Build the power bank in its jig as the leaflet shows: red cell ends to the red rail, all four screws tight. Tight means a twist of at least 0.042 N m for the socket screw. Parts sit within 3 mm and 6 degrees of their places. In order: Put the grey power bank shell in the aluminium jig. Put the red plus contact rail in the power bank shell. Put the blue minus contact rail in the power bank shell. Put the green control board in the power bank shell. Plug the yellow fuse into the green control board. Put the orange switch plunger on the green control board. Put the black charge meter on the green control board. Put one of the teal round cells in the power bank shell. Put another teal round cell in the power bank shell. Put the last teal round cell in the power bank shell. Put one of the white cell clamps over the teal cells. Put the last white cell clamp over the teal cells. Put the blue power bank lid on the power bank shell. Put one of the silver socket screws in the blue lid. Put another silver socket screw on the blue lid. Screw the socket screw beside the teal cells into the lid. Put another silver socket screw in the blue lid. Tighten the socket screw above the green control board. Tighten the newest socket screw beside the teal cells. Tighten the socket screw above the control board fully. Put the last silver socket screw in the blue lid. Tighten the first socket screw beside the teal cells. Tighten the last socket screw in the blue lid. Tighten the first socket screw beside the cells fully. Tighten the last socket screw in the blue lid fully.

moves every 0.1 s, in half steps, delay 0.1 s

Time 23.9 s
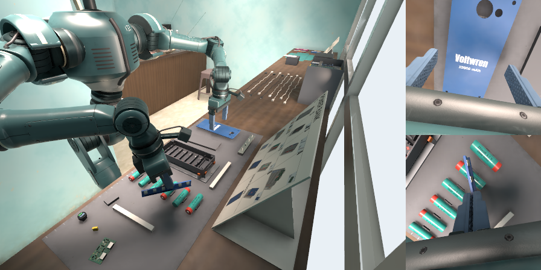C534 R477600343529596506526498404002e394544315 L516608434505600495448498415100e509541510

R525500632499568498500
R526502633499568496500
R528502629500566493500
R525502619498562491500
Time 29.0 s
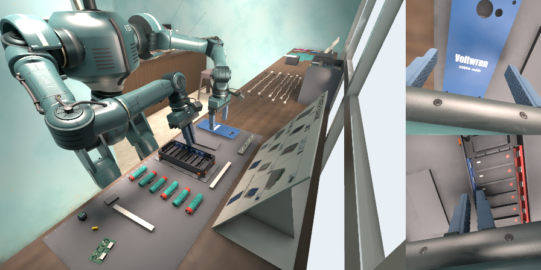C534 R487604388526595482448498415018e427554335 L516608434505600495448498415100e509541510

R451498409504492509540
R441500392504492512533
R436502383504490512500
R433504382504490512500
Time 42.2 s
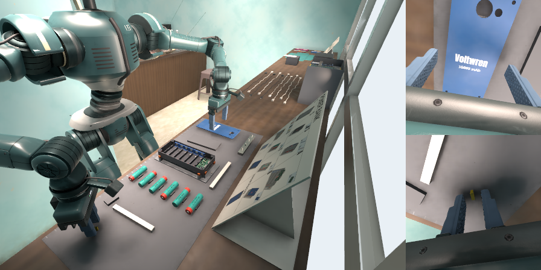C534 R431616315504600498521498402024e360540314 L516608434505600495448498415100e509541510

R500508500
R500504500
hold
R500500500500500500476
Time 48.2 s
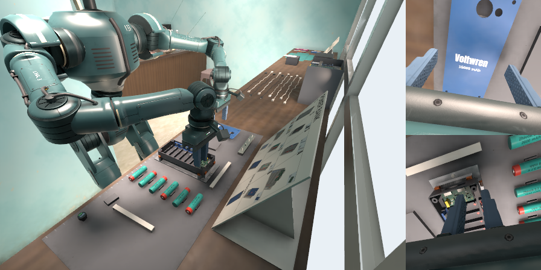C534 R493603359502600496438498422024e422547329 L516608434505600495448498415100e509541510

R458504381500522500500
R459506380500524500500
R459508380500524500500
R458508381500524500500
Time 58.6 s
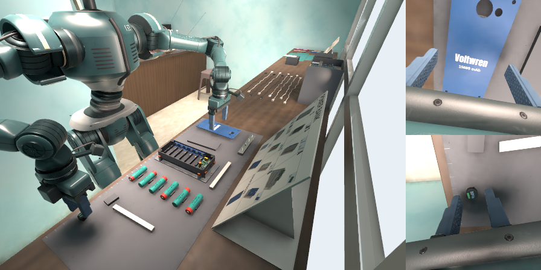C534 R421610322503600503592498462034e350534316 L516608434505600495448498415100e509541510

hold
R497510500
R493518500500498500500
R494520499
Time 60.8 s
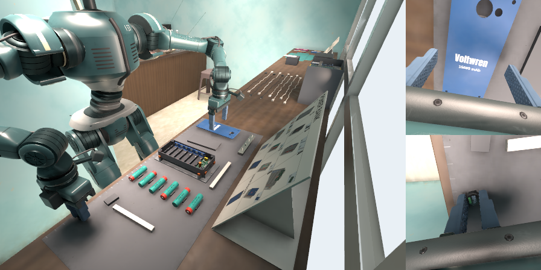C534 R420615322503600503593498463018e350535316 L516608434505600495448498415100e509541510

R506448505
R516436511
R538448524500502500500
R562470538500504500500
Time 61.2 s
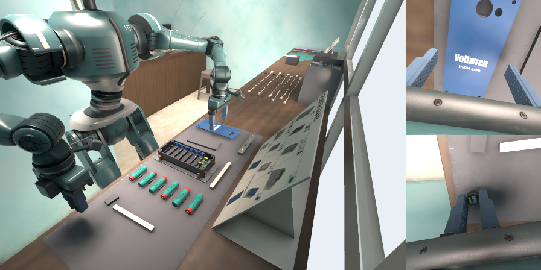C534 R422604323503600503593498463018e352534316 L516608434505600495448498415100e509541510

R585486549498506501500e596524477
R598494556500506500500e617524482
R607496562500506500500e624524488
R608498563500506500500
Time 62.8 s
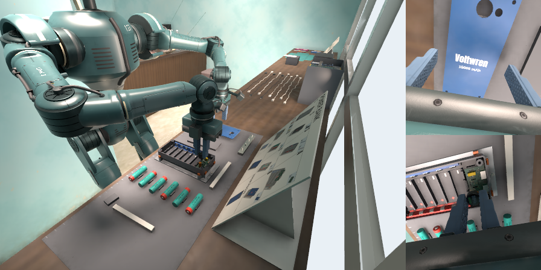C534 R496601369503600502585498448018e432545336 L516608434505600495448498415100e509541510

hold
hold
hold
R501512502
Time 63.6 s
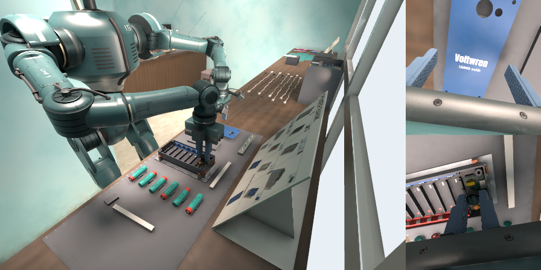C534 R497606370503600502585498448018e432547337 L516608434505600495448498415100e509541510

R499510498
R499508498
R500508500
R500506500
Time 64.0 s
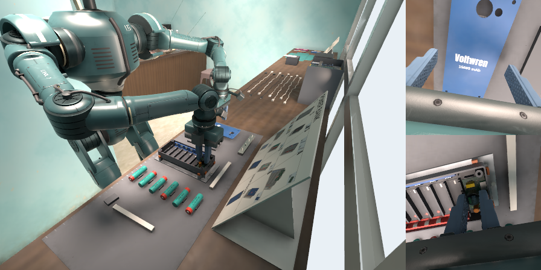C534 R497608369504600502585498448018e431548337 L516608434505600495448498415100e509541510

hold
hold
R500500500
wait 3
R500500500500500500514
R500500500500500500503
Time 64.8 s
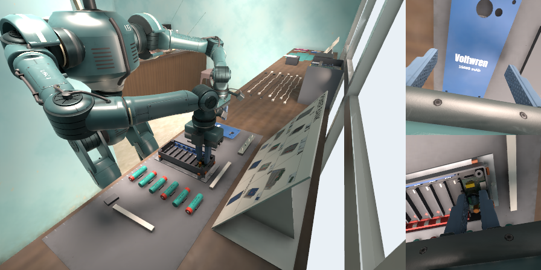C534 R497608369504600502585498448020e431548337 L516608434505600495448498415100e509541510

R500496500
R504486499
R500478500500498500500
R487478500500488500500
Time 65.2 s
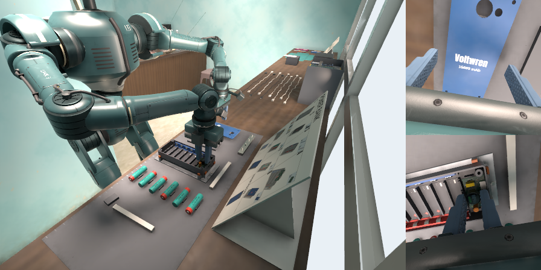C534 R497606369504600502585498448021e432547337 L516608434505600495448498415100e509541510

R470486497500474500540
R450494493500456500540
R427500490500438500540
R406500486501422502540
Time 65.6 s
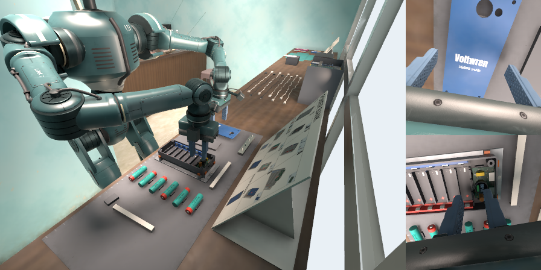C534 R490603368504600502595497470039e425546330 L516608434505600495448498415100e509541510

R394498483501412502533
R390500483500406503500
R391504485498406501500
R391508485500408500500
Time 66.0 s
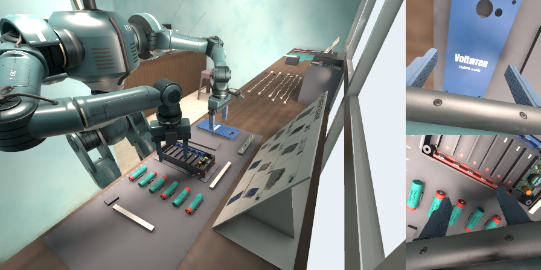C534 R469603364501600504594498533075e408544319 L516608434505600495448498415100e509541510

R398512485501414502500
R415518487500428503500
R434524490500444503500
R462524493501468502500
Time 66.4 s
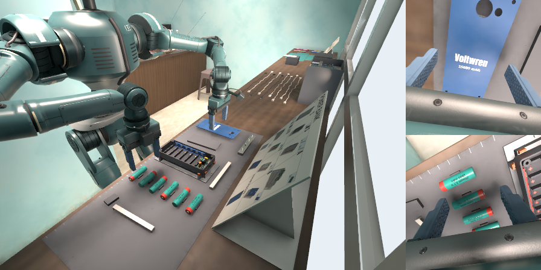C534 R451606362499600503561498579076e392543314 L516608434505600495448498415100e509541510

R482522496501484502500
R494516499
R499510498
hold
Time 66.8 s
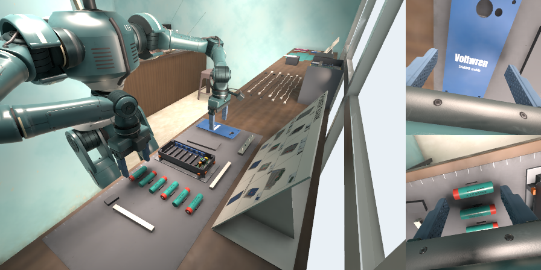C534 R447610361498600504552498586076e390544314 L516608434505600495448498415100e509541510

hold
hold
R501506502
R500514503
R498516501
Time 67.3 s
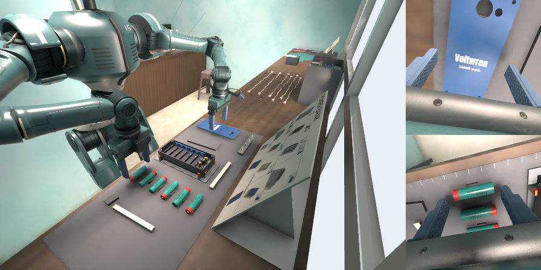C534 R447611361498600504552498585076e390545314 L516608434505600495448498415100e509541510

R502514499
R502510499
R501508502
hold
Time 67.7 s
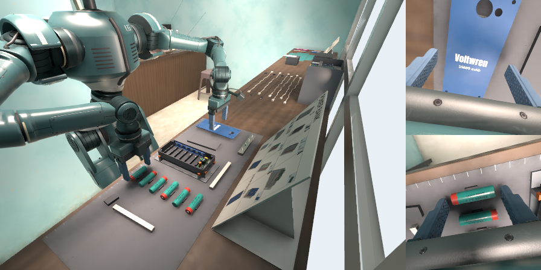C534 R447614361498600504552498585076e390546314 L516608434505600495448498415100e509541510

hold
R499500498500500500483
hold
R500500500
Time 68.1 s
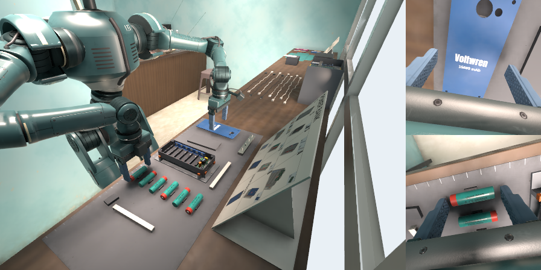C534 R447614361498600504552498585070e390546314 L516608434505600495448498415100e509541510

hold
hold
hold
R502486499
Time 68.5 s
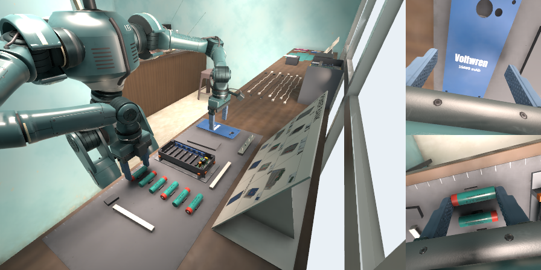C534 R447614361498600504552498585064e390546314 L516608434505600495448498415100e509541510

R503470500
R504448502
R510436507
R523446523
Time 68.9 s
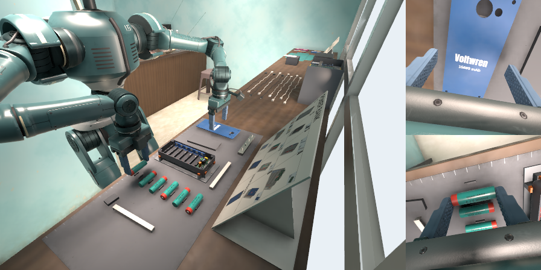C534 R448605362498600504552498585064e391542314 L516608434505600495448498415100e509541510

R539468541
R560486562
R573496580e611508544
R574500582e610502552
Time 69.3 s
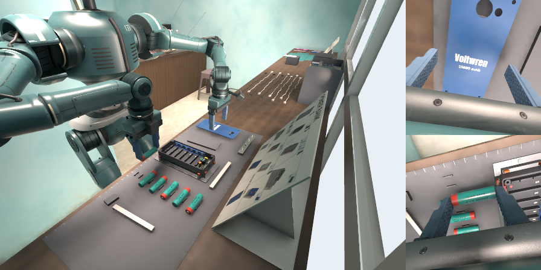C534 R459601374497600504552498585064e409542319 L516608434505600495448498415100e509541510

R566500573e589506551
R547498552e560506540
R528498534
R514498515
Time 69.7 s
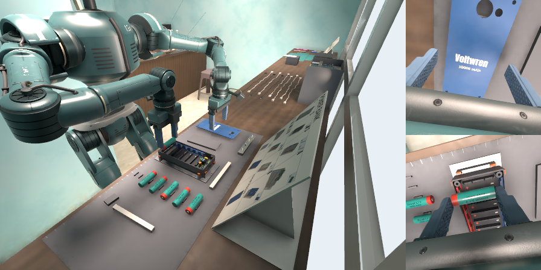C534 R470600386497600504552498585064e423543328 L516608434505600495448498415100e509541510

hold
R500500500
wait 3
R500502500
R498506501
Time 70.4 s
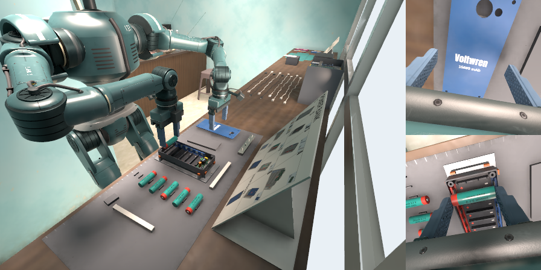C534 R470600386498600504552498585064e423543328 L516608434505600495448498415100e509541510

R500518503
R500526503
R500526500
R500518500
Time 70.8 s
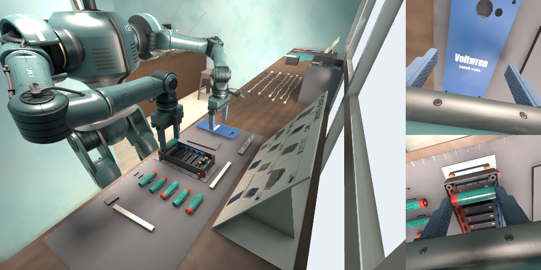C534 R470604387498600504552498585064e423545329 L516608434505600495448498415100e509541510

R500512500
R500508500
R500504500
hold
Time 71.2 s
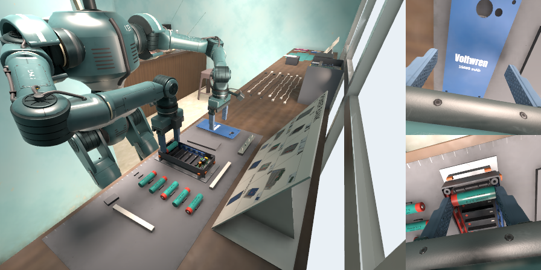C534 R470607387498600504552498585064e423546329 L516608434505600495448498415100e509541510

hold
R500500500500500500514
R500500500500500500505
hold
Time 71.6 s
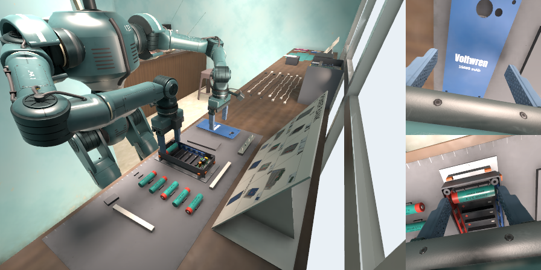C534 R470607387498600504552498585070e423546329 L516608434505600495448498415100e509541510

hold
R500494500
R499482498
R492478483
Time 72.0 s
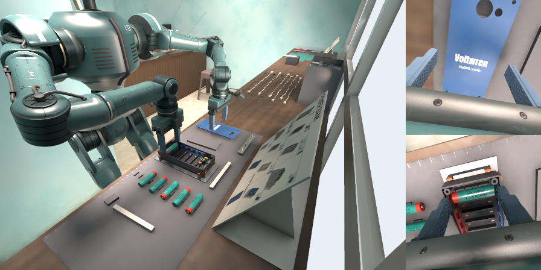C534 R470605387498600504552498585069e423546329 L516608434505600495448498415100e509541510

R482486463
R469494436
R458496409
R453498395500500500507
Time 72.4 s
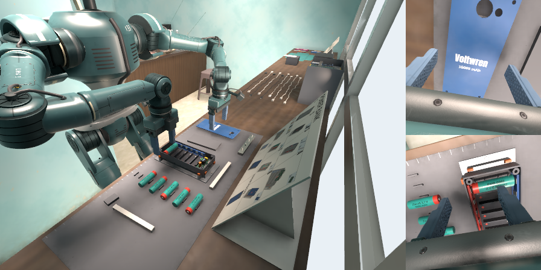C534 R464603374498600504552498585069e412543321 L516608434505600495448498415100e509541510

R453502398
R464512419
R476528445
R488536471
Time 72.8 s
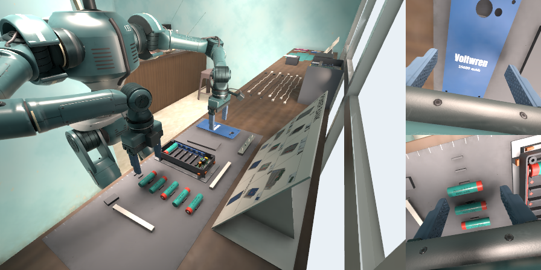C534 R457606357498600504552497585076e395542314 L516608434505600495448498415100e509541510

R497530490
R500518497
hold
hold
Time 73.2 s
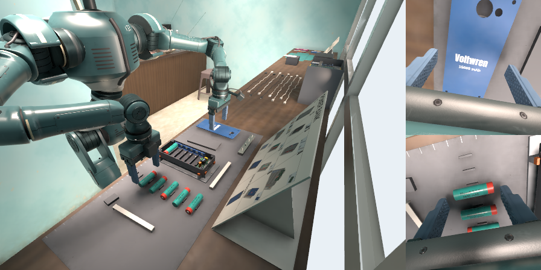C534 R456610355498600504552498585076e394543314 L516608434505600495448498415100e509541510

hold
R501508502
R501514502
R501518502
R500516500
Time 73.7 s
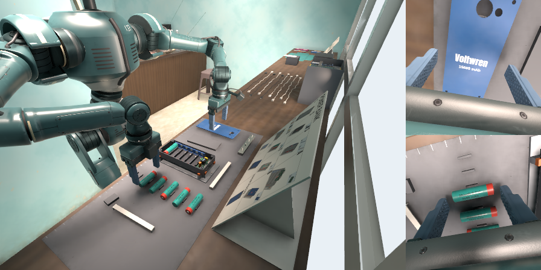C534 R456612356498600504552498585076e394545315 L516608434505600495448498415100e509541510

R500512500
R500508500
hold
hold
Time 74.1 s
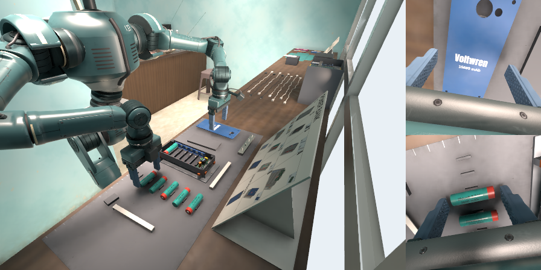C534 R456614356498600504552498585076e394545315 L516608434505600495448498415100e509541510

R500500500499500498484
hold
hold
hold
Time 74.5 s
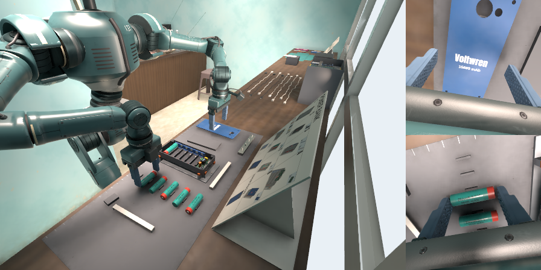C534 R456614356499600503552498585064e394545315 L516608434505600495448498415100e509541510

hold
R500500500501500502495
hold
hold
R501488502500504500500
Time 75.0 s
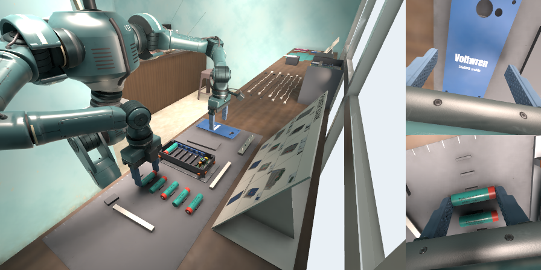C534 R456614356498600504552498585064e394545315 L516608434505600495448498415100e509541510

R502472503500510500500
R506450505499522498500
R506436508500534500500
R510444513500548500500
